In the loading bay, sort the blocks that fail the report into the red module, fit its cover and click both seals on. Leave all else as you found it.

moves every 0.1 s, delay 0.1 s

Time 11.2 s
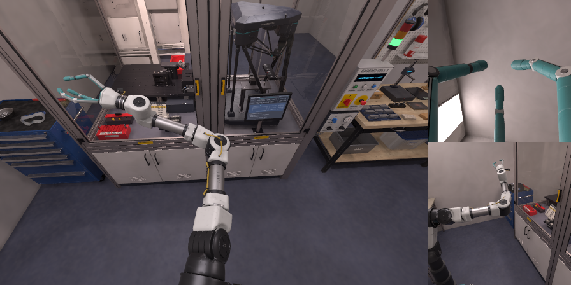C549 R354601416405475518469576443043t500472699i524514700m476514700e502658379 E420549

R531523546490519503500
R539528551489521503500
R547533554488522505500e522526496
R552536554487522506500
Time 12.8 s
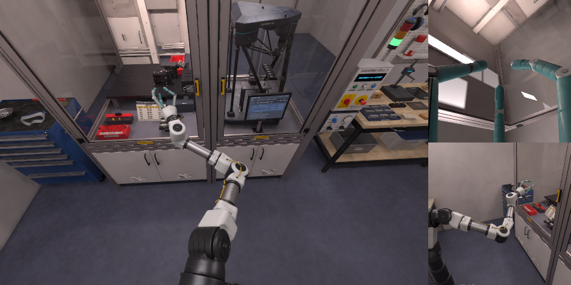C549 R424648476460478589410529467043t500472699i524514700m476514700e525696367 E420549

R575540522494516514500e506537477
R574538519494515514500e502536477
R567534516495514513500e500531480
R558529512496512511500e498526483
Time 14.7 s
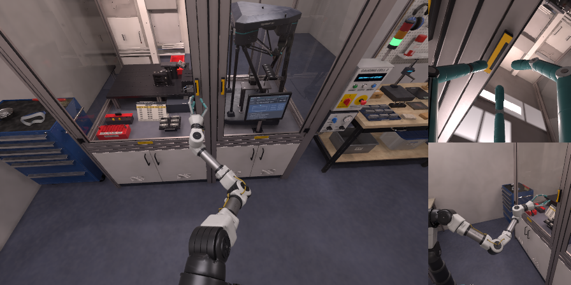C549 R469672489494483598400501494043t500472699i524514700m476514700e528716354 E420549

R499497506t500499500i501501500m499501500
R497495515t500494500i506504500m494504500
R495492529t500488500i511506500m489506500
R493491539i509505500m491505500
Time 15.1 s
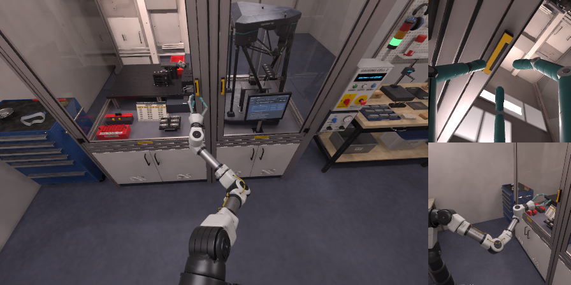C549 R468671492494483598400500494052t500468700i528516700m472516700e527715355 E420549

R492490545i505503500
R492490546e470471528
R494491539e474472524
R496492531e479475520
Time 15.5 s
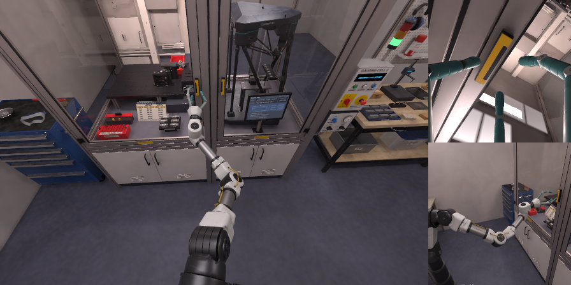C549 R465668509495483598400500495067t500460699i535520700m465520700e517707364 E420549

R498493523
R499494518
R500495511
hold
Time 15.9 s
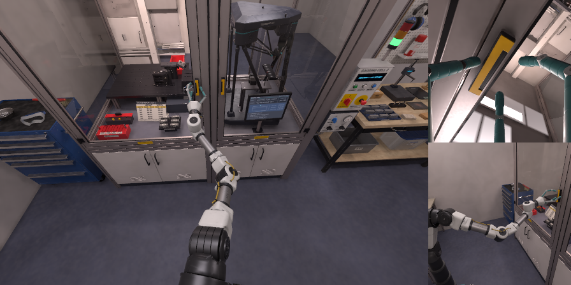C549 R465667515495483598400500495067t500460699i535520700m465520700e514702367 E420549

hold
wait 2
Rt500505500i496497500m504498500
hold
Rt500505500i495498500m504498500
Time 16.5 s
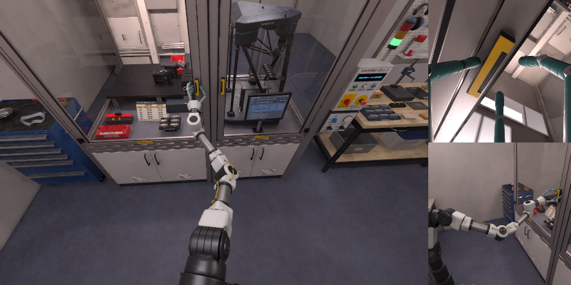C549 R465667516494483598400500494063t500462700i533519700m467519700e513701368 E420549

Rt500499500i495498500m504497500
Ri495498500m505497500
Ri496497500m505497500
Ri496497500m505498500
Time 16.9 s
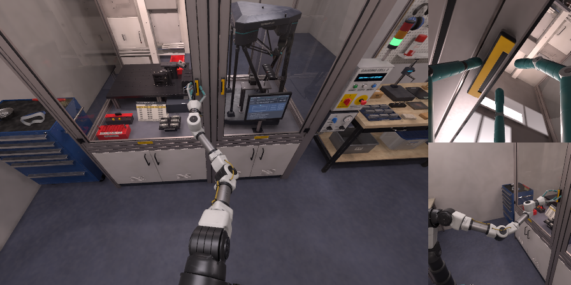C549 R465667516494483598400501494055t500462700i527516700m472516700e513701368 E420549

Ri495497500m505497500
Ri495497500m505497500
Ri495497500m505497500
Ri495497500m505497500
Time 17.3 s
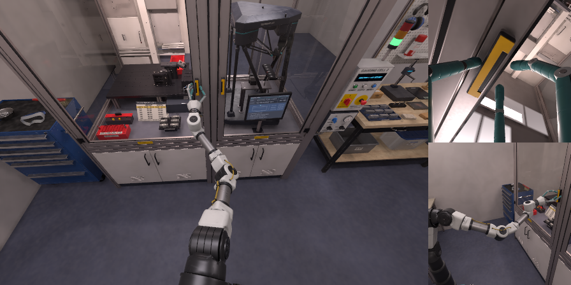C549 R465667516494483598400501494046t500462700i522512700m478512700e513701368 E420549

Ri495497500m505497500
Ri495497500m505497500
Ri495497500m505497500
Ri495497500m505497500
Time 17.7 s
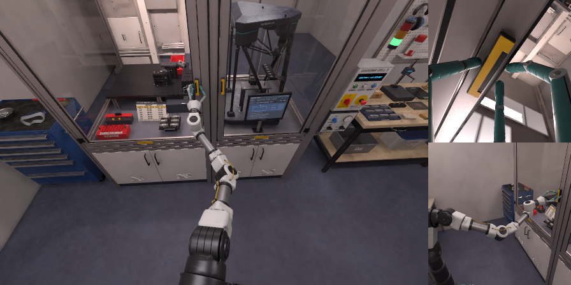C549 R465667516494483598400501494036t500462700i515509700m485509700e513701368 E420549

Ri495497500m505497500
Ri495497500m505497500
Ri495497500m505497500
Ri495497500m505497500
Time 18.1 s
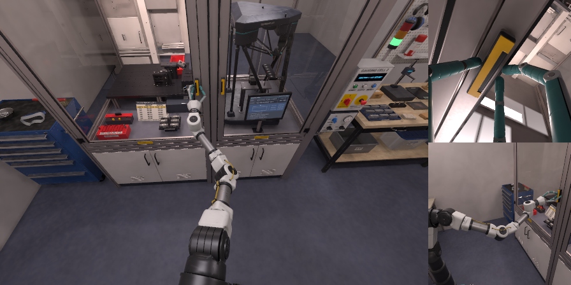C549 R465667516494483598400501494026t500462700i509505700m491505700e513701368 E420549

Ri495497500m505497500
Rt500506499i494497497m506497497
Rt500520496i479489489m521488489
Rt500534490i463480477m537480477
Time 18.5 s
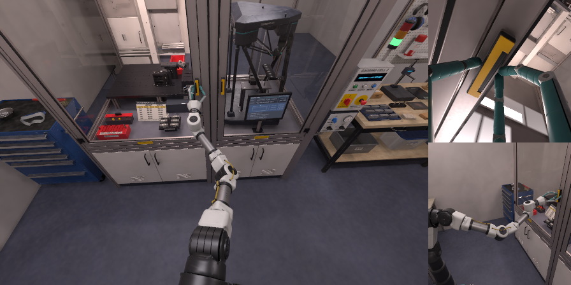C549 R465667516495483598400500495017t500464699i504501699m496501699e513701368 E420549

Rt500541485i454477468m546477468
Rt500539486m546477468
Rt500539486i454476468m546476468
hold
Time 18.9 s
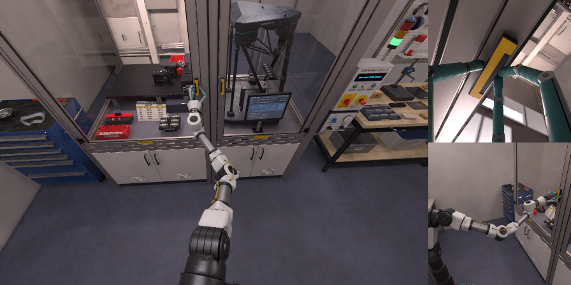C549 R465667517495483598400500495012t500469698i503499698m497499698e512701368 E420549

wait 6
R498497495
R498497493
R498497491
R498497489
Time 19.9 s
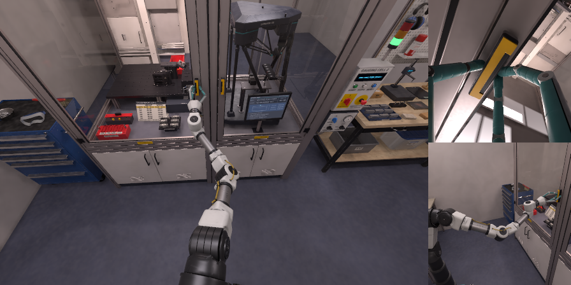C549 R465667516494483598400500494012t500469698i503499698m497499698e513701368 E420549

R498497486501501501500
R498497482
R498497477
R498497470500502500500
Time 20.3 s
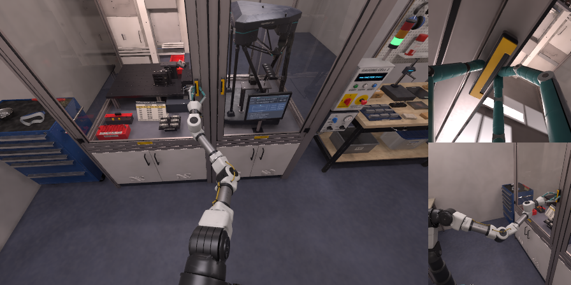C549 R465667513495483598400500495012t500469698i503499698m497499698e514703366 E420549

R498497464
R497497456500503500500
R496498449501503500500e513519484
R495498442501504500500t500538487
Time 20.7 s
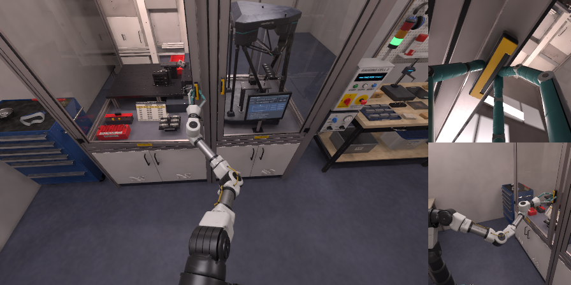C549 R465667500498483599400500498012t500469698i503499698m497499698e519710361 E420549

R494498436501504500500
R492498432500504500500
R490498430500504500500e509521481
R489498430500504500500e507518482
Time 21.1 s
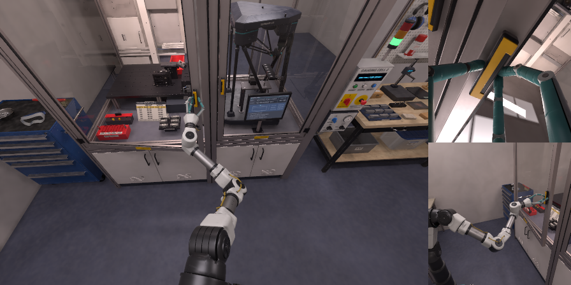C549 R464667480503483599400500503012t500469698i503499698m497499698e523717354 E420549

R487498430501504500500e504517484
R486498430501504500500e500516485
R484498430501504500500e496515488
R483498430500504500500e493514490
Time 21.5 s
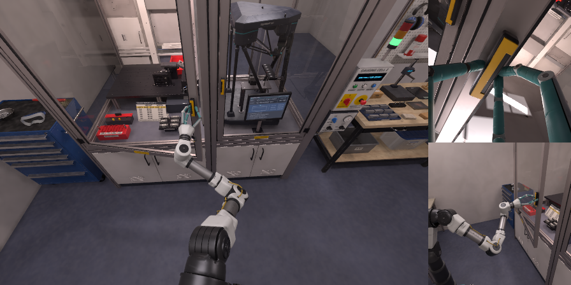C549 R461667459508483598400500508012t500469697i503499698m497500698e524723349 E420549

R481498431500504500500e490512493
R480498431500504500500e486511495
R478498432500504500500e482509498
R477498432500504499500e478509500
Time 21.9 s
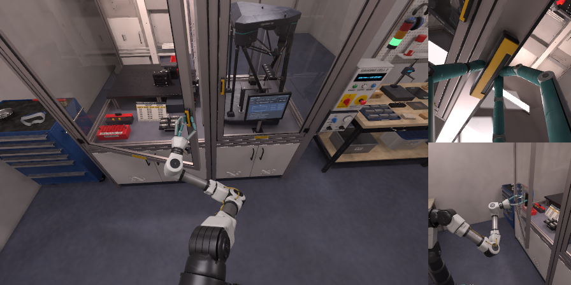C549 R457667440513483598401500513012t500469697i503500698m497500698e521726348 E420549

R475498432500504499500e473507503
R474498433501503500500e467509502
R473498434501503500500e455521489
R471498435500503500500e440534472
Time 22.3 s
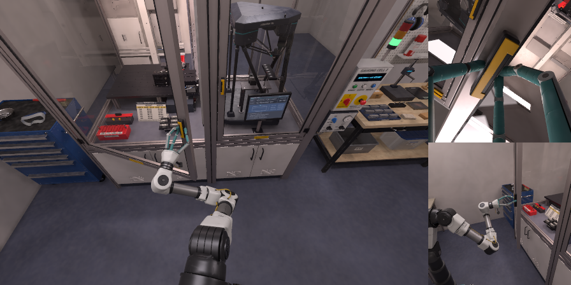C549 R451667419518483597402500518012t500470697i504500698m497500698e513728349 E420549

R469498435500504500500e428543454
R467498435500504500500e425542443
R466498435500503500500e428535438
R465498436500503500500e435526441
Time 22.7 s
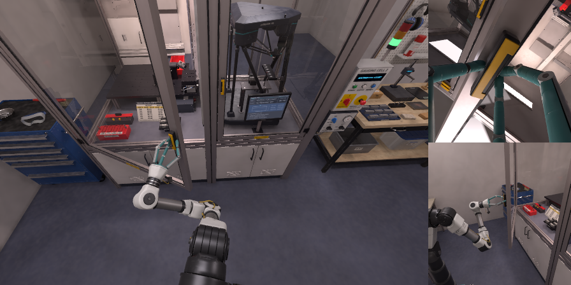C549 R442667398523483596403500523011t500470697i504500699m498500698e491740338 E420549

R464499437501503499500e443516448
R463499439501503499500e447512445
R462499440501503499500e452506448
R460498441500503500500e453503443
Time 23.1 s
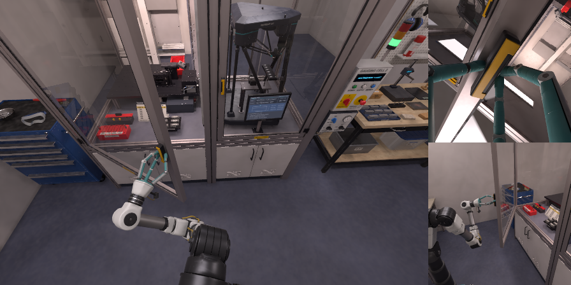C549 R431667377529483594404500529011t500470697i504500699m498501698e466748315 E420549

R459498441500503500500e457498443
R457498442500502500500e460495448
R456499443501502500500e463492446
R455499444501502500500e465489446
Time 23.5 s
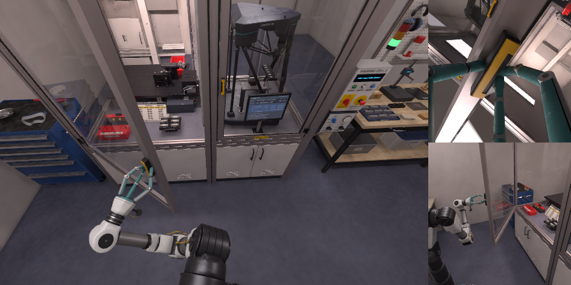C549 R420667361533483593406500534012t500470697i504500699m498501698e455747302 E420549

R454499446500503500500
R455498449500502500500
R458499454500502499500
R463499461500501499500
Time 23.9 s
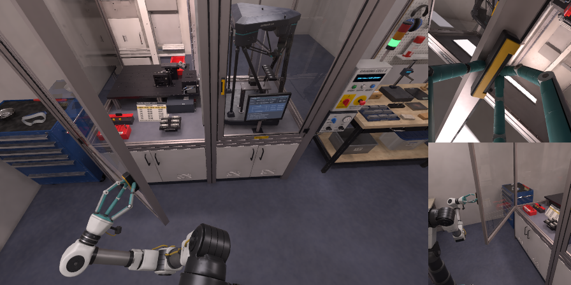C549 R407667344538483591408499539012t500470697i504500699m498501698e443743287 E420549

R468499468
R474498475500500500500m545474467
R479498480
R485499487
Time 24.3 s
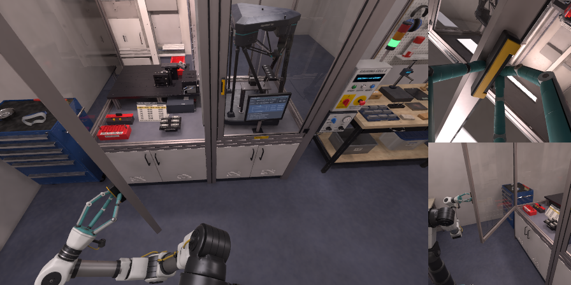C549 R398667333541482590409500542011t500470696i504501699m498501698e436738280 E420549

hold
hold
Ri452474466
hold
R498499501
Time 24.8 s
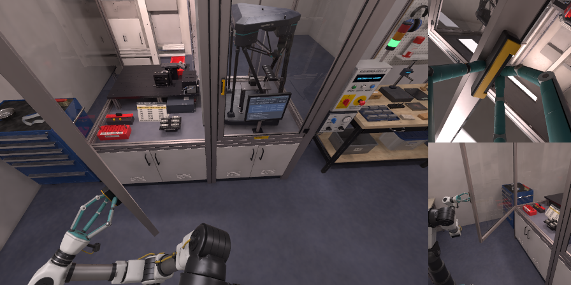C549 R395667331541483589409500542012t500470696i504501699m498502699e434736278 E420549

Rt500528492i463480476m535479477
R500499500t500510498i486493494m513492494
R502499500t500499500i501500500m499500500
R505499499i501501500m499501500
R506499497t500499500i501501499m499501499
R503498494t500499500i501501499m499501499
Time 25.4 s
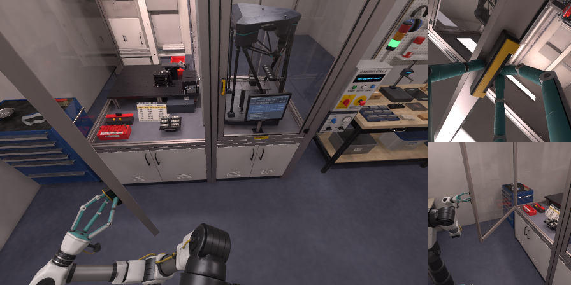C549 R396667330540483590409500541018t500468697i507503700m495504699e436736277 E420549

R497498489t500494501i505503500m494502500
R488498481t500487502i517509500m482508500
R483498474501500500500i524513499m474512499
R491497467506501498500t500494501i517510499m480511499
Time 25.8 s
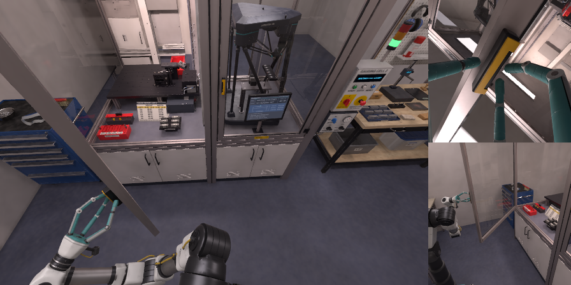C549 R394667327540482590408500540043t500457698i518510700m483510699e435736275 E420549

R506495462512502496500t500500501i507504500m492505500
R525493458520502493500t500502501i500500501m500500501
R539493457525501490500t500503501m502499501
R547493461526500488500t500504500i499500500
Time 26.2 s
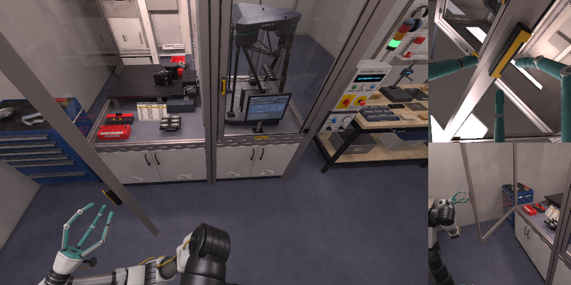C549 R396664315540468586409499541062t500456699i530517700m470517699e437737274 E420549

R551495468525499488500t500504500
R551496478521497488500t500504500
R550499489517495488500t500504500e563526540
R548503502511493489500t500504500
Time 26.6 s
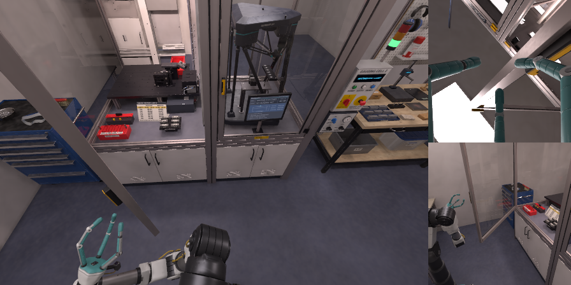C549 R411661305531442575408501539058t500461700i529517700m471517699e455748284 E420549

R546508513506492490500t500504500
R544514526500491491500t500503500
R543519536494490493500t500502500
R541525547488490496500
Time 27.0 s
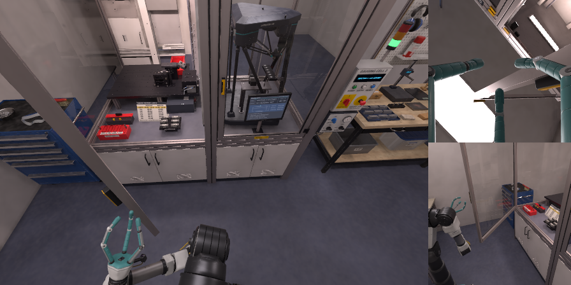C549 R425664309516435574405510530055t500466700i529517700m471517699e477755295 E420549

R538531554483490498500
R535536559480491501500e558495520
R531540560477492504500e557494507
R528543560476494507500e553494496
